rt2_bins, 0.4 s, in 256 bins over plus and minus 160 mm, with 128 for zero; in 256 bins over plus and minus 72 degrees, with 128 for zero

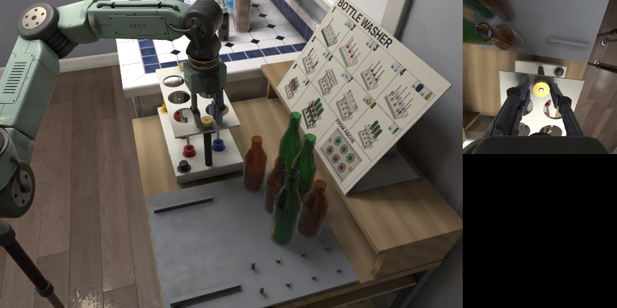R 670 140 998, 0 0 -100, -99 -13 0, 37. Base. Camera 526 -566 1582, 20 68 -70, 96 -27 1

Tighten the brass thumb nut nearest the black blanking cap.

0 128 128 128 128 128 210 176 128 128 128
